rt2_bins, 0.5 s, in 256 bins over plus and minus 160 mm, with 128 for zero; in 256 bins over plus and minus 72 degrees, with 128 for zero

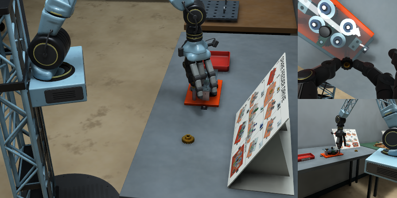R 591 -108 95, 1 0 -100, 25 -97 0, 23, tips 0 -25 176, 30 96 176, 0 21 177, -30 97 175. Camera 207 -1664 949, 11 86 -50, 99 -16 -5

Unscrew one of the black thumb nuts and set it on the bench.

0 128 129 129 127 128 216 242 128 128 128 128 128 128 128 128 128 128 128 128
